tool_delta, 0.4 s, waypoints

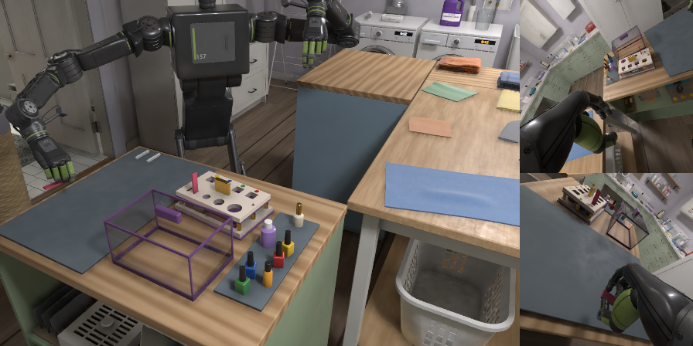R -554 639 1046, 5 100 1, 78 -3 -62, 6, tips 18 32 106, 18 61 108, 7 45 64, -10 42 58, -22 41 53. L 160 373 1371, 0 100 -1, 13 1 99, 32, tips 15 -23 124, 24 -70 125, 7 -70 125, -10 -41 66, -21 -39 60. Base. Camera 698, 0 50 87, 100 -1 0

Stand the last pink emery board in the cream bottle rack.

R543547469487517549494t500502498i500495498m500500500r500499500l501499501 L500500500500500500500t500500500i500501500m500501500r500500500l500500500 B500500500
